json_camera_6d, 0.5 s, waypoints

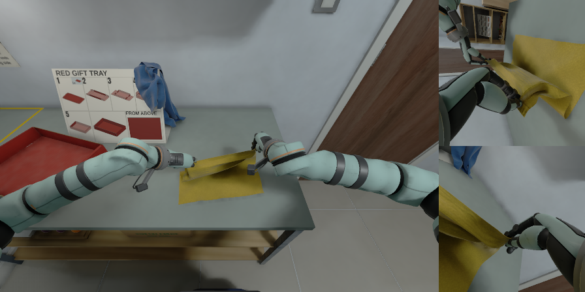R 129 14 570, 0 40 92, -13 -91 40, 0, tips 12 45 103, 24 44 106, 4 36 104. L -104 55 557, 1 11 99, -100 2 1, 0, tips 13 -32 104, 17 -39 104, 6 -39 105. Base. Head 0 36. Camera 1315, 0 -68 -73
{"right": {"position": [0.129, 0.014, 0.570], "rotation": [-0.991, 0.123, -0.049, -0.132, -0.908, 0.398], "gripper": 0.000, "thumb": [0.012, 0.045, 0.103], "index": [0.024, 0.044, 0.106], "middle": [0.004, 0.036, 0.104]}, "left": {"position": [-0.104, 0.055, 0.557], "rotation": [0.023, 0.994, -0.108, -1.000, 0.024, 0.007], "gripper": 0.000, "thumb": [0.013, -0.032, 0.104], "index": [0.017, -0.039, 0.104], "middle": [0.006, -0.039, 0.105]}, "base": [0.000, 0.000, 0.000], "head": [0.001, 0.629]}

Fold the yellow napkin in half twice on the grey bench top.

{"right": {"position": [0.124, -0.030, 0.578], "rotation": [-0.991, 0.125, -0.044, -0.132, -0.922, 0.363], "gripper": 0.000, "thumb": [0.015, 0.062, 0.095], "index": [0.016, 0.030, 0.100], "middle": [0.004, 0.032, 0.102]}, "left": {"position": [-0.110, 0.010, 0.565], "rotation": [0.023, 1.000, -0.020, -1.000, 0.023, 0.010], "gripper": 0.000, "thumb": [0.015, -0.052, 0.096], "index": [0.016, -0.026, 0.097], "middle": [0.004, -0.033, 0.102]}, "base": [0.000, 0.000, 0.000], "head": [0.003, 0.631]}
